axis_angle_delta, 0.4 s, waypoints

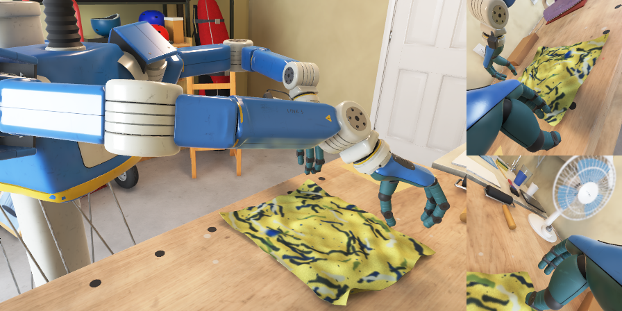R 777 43 71, 21 4 -98, 95 21 22, 43, tips 14 13 125, 21 71 125, 4 71 125. L 546 219 60, -1 2 -100, -60 80 2, 36, tips 15 -21 124, 21 -72 125, 4 -72 125. Camera 694 -591 433, -36 84 -40, 92 39 1

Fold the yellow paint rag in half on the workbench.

right position: -16.6 -2.6 2.2; rotation: -0.05 0.49 -0.87 17.1; gripper: 3.4; thumb: 0.1 0.8 0.0; index: 0.0 0.0 0.0; middle: 0.0 0.0 0.0
left position: 0.5 -1.4 1.0; rotation: -0.36 -0.11 0.92 3.2; gripper: 3.6; thumb: 0.0 0.0 0.0; index: 0.0 0.0 0.0; middle: 0.0 0.0 0.0
